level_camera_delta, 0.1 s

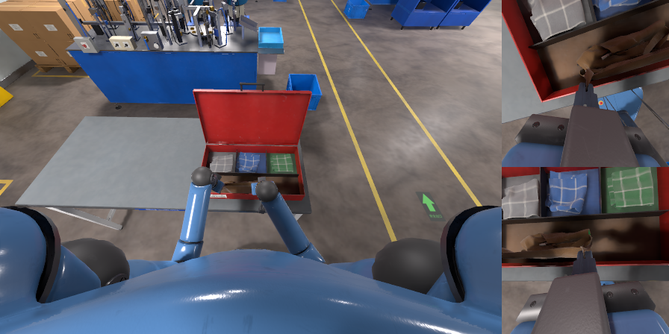R 46 736 353, -5 86 51, 99 -1 11, 2. L -160 744 349, 6 96 27, 87 9 -48, 2. Base. Head 0 58. Camera 1671, 0 85 53, 100 0 0

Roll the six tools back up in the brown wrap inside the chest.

R501497514494496499499 L500499514500503500498 B500500500
